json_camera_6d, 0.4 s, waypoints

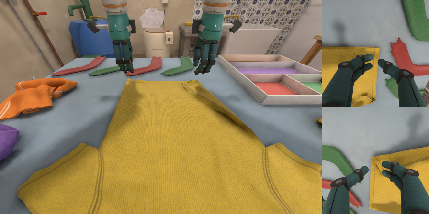R 129 -140 395, -1 65 76, 11 76 -65, 30, tips 0 -24 145, 12 23 146, -12 23 146. L -111 -143 399, 0 65 76, 1 -76 65, 11, tips 0 14 145, 12 -13 147, -12 -14 146. Base. Head 0 41. Camera 228, 0 -75 -66
{"right": {"position": [0.129, -0.140, 0.395], "rotation": [0.994, -0.075, 0.075, 0.106, 0.755, -0.647], "gripper": 0.030, "thumb": [0.000, -0.024, 0.145], "index": [0.012, 0.023, 0.146], "middle": [-0.012, 0.023, 0.146]}, "left": {"position": [-0.111, -0.143, 0.399], "rotation": [-1.000, -0.007, 0.006, 0.009, -0.762, 0.647], "gripper": 0.011, "thumb": [0.000, 0.014, 0.145], "index": [0.012, -0.013, 0.147], "middle": [-0.012, -0.014, 0.146]}, "base": [0.000, 0.000, 0.000], "head": [-0.001, 0.719]}

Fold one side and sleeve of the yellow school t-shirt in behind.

{"right": {"position": [0.125, -0.135, 0.392], "rotation": [0.924, -0.269, 0.270, 0.381, 0.689, -0.616], "gripper": 0.030, "thumb": [0.000, -0.025, 0.146], "index": [0.012, 0.023, 0.146], "middle": [-0.012, 0.022, 0.146]}, "left": {"position": [-0.110, -0.141, 0.399], "rotation": [-1.000, -0.008, 0.006, 0.009, -0.762, 0.648], "gripper": 0.002, "thumb": [0.000, 0.009, 0.144], "index": [0.012, -0.009, 0.145], "middle": [-0.012, -0.009, 0.146]}, "base": [0.000, 0.000, 0.000], "head": [-0.001, 0.721]}
